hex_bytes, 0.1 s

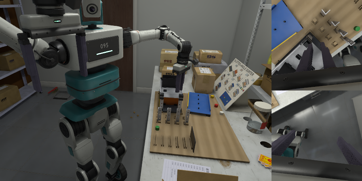R -202 196 478, 0 100 0, -64 0 -76, 128. L 269 485 1025, 0 100 1, -67 0 -74, 24. Base. Camera 684, 0 44 90, 100 -1 0

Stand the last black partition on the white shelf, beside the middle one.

80080080080080080000092F8CC8688027FC942D06800800800
